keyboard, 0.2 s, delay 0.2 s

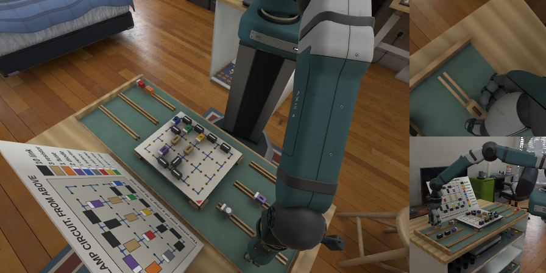R 183 537 78, 35 80 49, -46 60 -65, 15, tips 16 43 123, 23 73 99, 5 75 104. Base. Camera 599, 4 83 56, 100 -5 0

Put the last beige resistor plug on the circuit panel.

> z6 thumb 0 -3 1
